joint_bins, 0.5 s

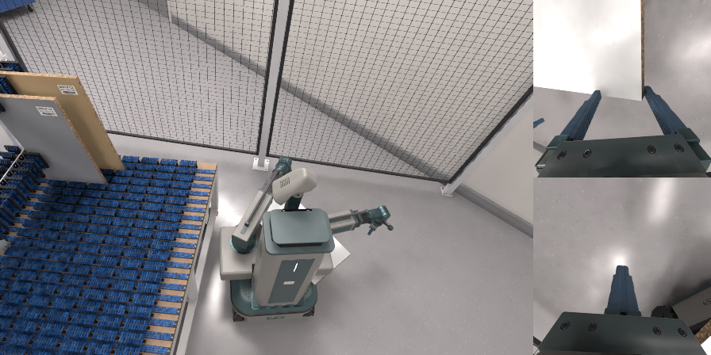R joints 79 15 35 0 -88 -124, 140 -620 257, 1 -3 -100, -70 71 -3, 0. L joints -30 69 69 22 -101 -24, 431 -152 279, -35 -21 -91, 75 51 -41, 80. Torso joints 7. Camera -801 306 2076, 60 -14 -79, -10 -99 10

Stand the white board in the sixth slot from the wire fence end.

128 128 128 128 128 128 0 123 131 131 128 130 128 254 128
